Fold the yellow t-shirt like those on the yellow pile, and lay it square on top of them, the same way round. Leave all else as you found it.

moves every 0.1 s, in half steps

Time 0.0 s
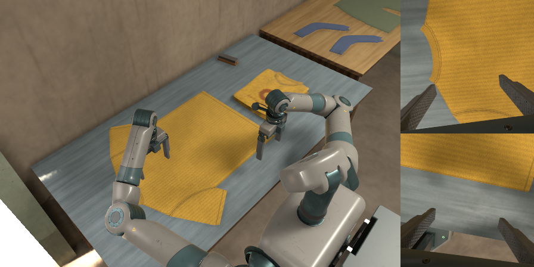C546 R568765483500600500567500574128e640734509 L449762459500600500567500574128e439728381

R499498498 L501498498
R503494505e510490499
R507488517500504500500e522474498
R512480536501506502500e542452493
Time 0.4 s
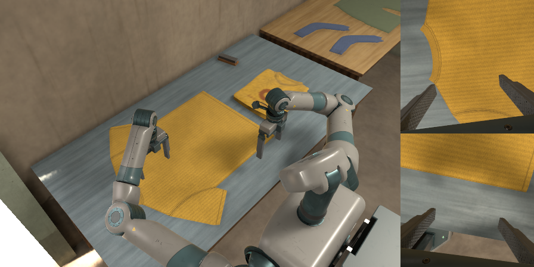C546 R569764485500600500568500573128e641732509 L449762459500600500567500574128e439728381

R516472554502510501500e551440491
R522466569502512501500e559438487 L499498496
R525462578502514501500e548450485
R526460582501514504500
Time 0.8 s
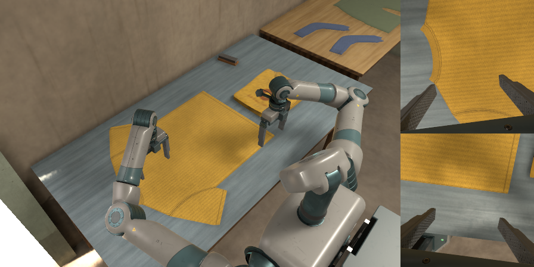C546 R572759498499600500573500568128e651722507 L449762459500600500567500574128e439728381

R527458586501514504500
R529458586503516503500
R531458587502516501500
R531456585504516501500
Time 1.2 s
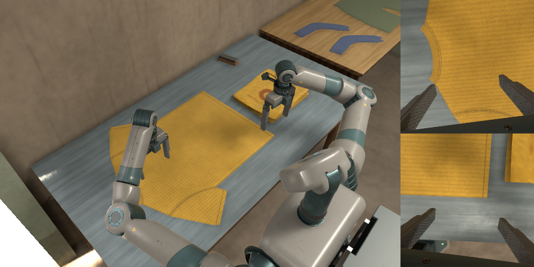C546 R577752513497600500579502561128e656718504 L449762459500600500567500574128e439728381

R529454587504516501500
R529454587504514501500
R527458588502514501500e495484505
R529460587502514501500e495482503 L501498498
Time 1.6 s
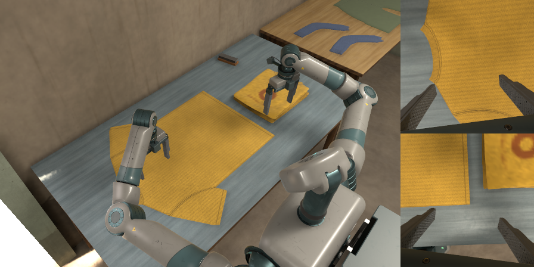C546 R582745529496600501584502554128e657716504 L449762459500600500567500574128e439728381

R530460589503516503500e493478506
R528460590505516503500e487474507 Le503500503
R526460590504516501500e482470509 Le503502503
R526458590504516501500e474466511
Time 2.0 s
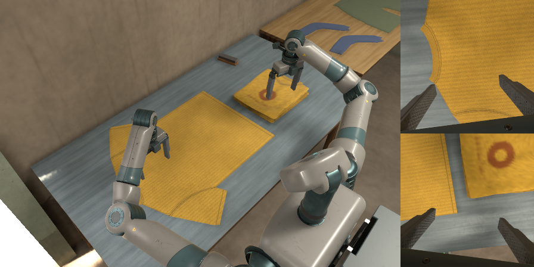C546 R587738545495600502589503546128e656711505 L449762459500600500567500574128e439728381

R527456588504514501500e474466511
R527456588504514501500e470464512
R527456588504514501500e466460513
R527458586504516501500e460466515
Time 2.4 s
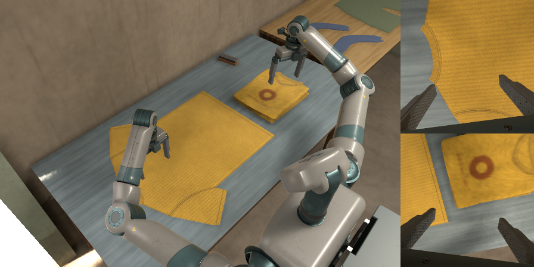C546 R592731561494600503592504538128e651705507 L449762459500600500567500574128e439728381

R527460580504514501500e458466515
R524466566504512501500e460470515
R518472551504510501500
R509482533
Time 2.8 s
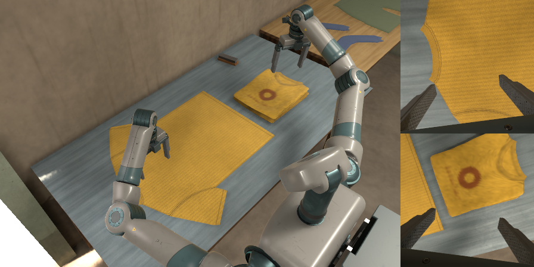C546 R596726573493600505595505531128e645700509 L449762459500600500567500574128e439728381

R504490515
hold
R499496498
hold
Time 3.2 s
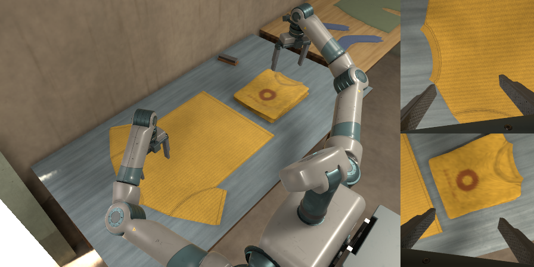C546 R596725574494600506595504531128e644699509 L449762459500600500567500574128e439728381

hold
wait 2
R500494494
hold
hold
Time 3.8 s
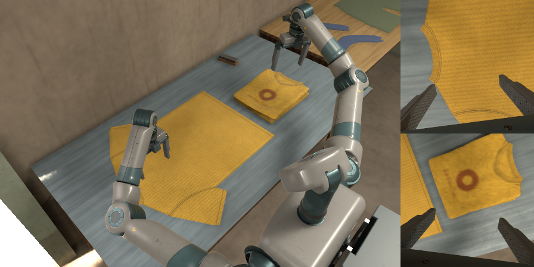C546 R596725574494600506595504531128e644699509 L449762459500600500567500574128e439728381

hold
hold
R504504484500498500500
R509512473
R517526454499496498500
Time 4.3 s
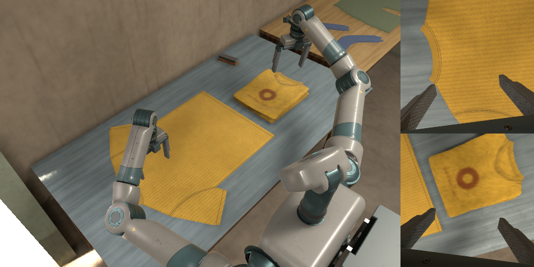C546 R597727572494600506595504532128e646700509 L449762459500600500567500574128e439728381

R522536443498494499500
R527544429498492499500
R529548422498490499500
R530550418498490499500
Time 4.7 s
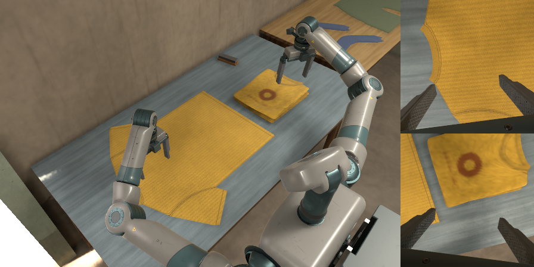C546 R602735560495600505593503536128e658705504 L449762459500600500567500574128e439728381

R530552418498490499500
R532552415496490499500
R532552415496490499500
R532552415496490499500
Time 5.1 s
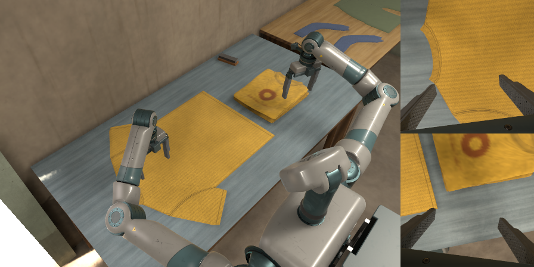C546 R607744546496600504591502542128e671708496 L449762459500600500567500574128e439728381

R532552415498488499500
R530550416498490499500
R530550416498490499500e552512453
R530552416495490497500e548512454
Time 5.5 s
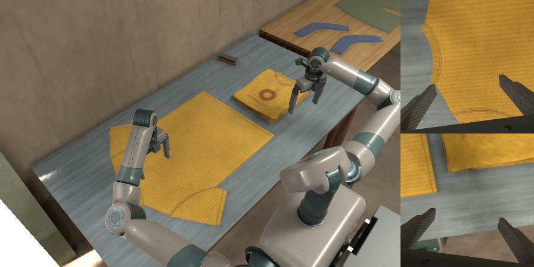C546 R612754532497600503588501547128e682710486 L449762459500600500567500574128e439728381

R528554416496490499500e547512452
R530554416498490499500e548508448
R531554413498490499500e547506444
R531552413498490499500e544506445
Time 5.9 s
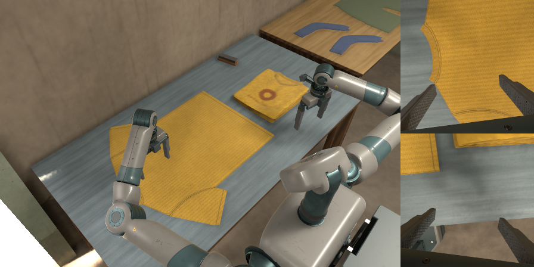C546 R618764517499600502585500552128e691712476 L449762459500600500567500574128e439728381

R532552417498490499500e542504446
R530548424498490499500e535504452
R526542433498490499500e530504455 Le503500503
R521534445
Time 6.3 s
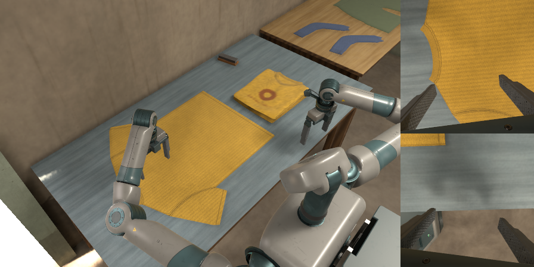C546 R623772505500600501582500557128e698713466 L449762459500600500567500574128e439728381

R516524459498496499500
R510514475
hold
hold
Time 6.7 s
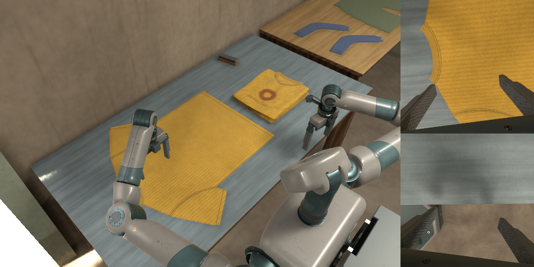C546 R624775501500600500581500558128e700713463 L449762459500600500567500574128e439728381

hold
hold
R501492498 L499492496
R499482498e499486502 L499482496e500480500
R499468498e499472502 L499468498e500466500
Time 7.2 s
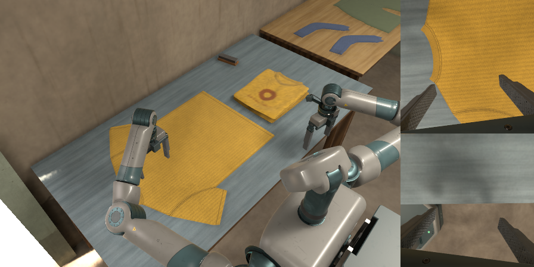C546 R624774501500600500581500558128e700713463 L449760459500600500567500574128e439727381

R499456498e499456502 L501456498e501454502
R501446496e499454502 L501446498e503450503
R499434498e499448504 L501436496e501442504
R499440498e497450505 L499440498e503446505
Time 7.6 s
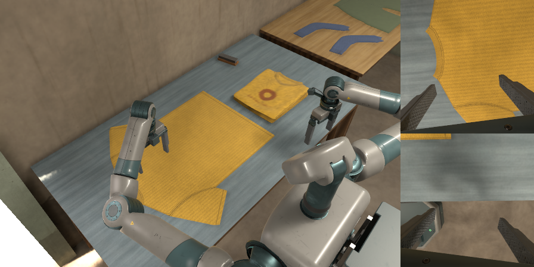C546 R624764501500600500581500558128e700705463 L449751459500600500567500574128e439718381

R499442498e497446505 L499444496e503446503
R501444496e499446502 L499444498e503446503
R501442498e499444502 L501442498e503442503
R501442496e499444502 L501442496e501444502
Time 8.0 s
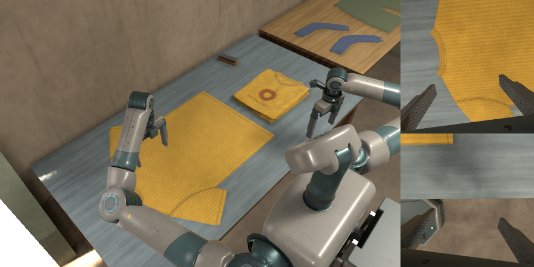C546 R624754501500600500581500558128e700695463 L449741459500600500567500574128e439709382

R499450498e499450502 L501450496e500450500
R499450498e499452502 L499452496e501452502
R499452498e499454502 L499452498e503454503
R499448498e499450502 L499448498e503452503
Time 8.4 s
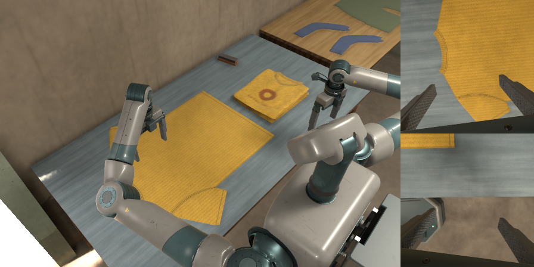C546 R624746501500600500581500558128e700687463 L449732459500600500567500574128e439700381

R501450496e499450502 L501450498e503452503
R501448496e499450502 L501448496e502450501
R501446496e499448502 L501446496e503446503
R499442498e499444504 L501444496e501444502
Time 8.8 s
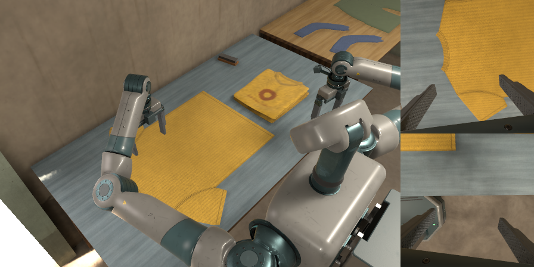C546 R624737501500600500581500558128e700678463 L449723459500600500567500574128e439691381

R499448498e499448504 L501450498e503448503
R499448498e497448505 L499448498e503450503
R499450498e499448502 L499450498e502450501
R501456496e499446502 L499456496e502452499
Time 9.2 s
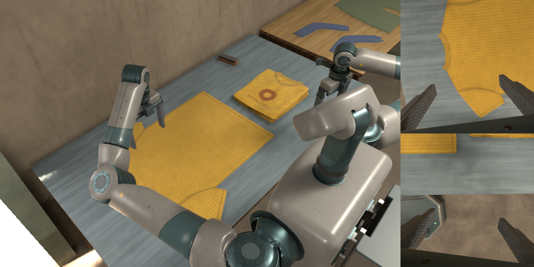C546 R624728501500600500581500558128e700669463 L449715459500600500567500574128e439682381

R501468496e499458502 L501468496e502466501
R499480496 L501482496e503482503
R499490498 Le501490502
hold
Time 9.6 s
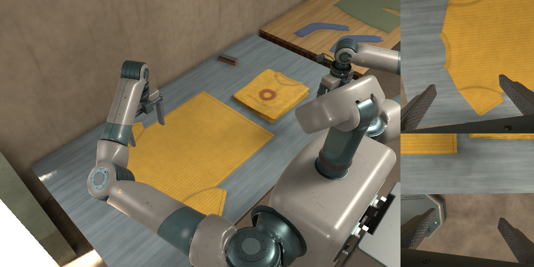C546 R624726501500600500581500558128e700663463 L449712459500600500567500574128e439678381

hold
hold
hold
B501496500
B504487500
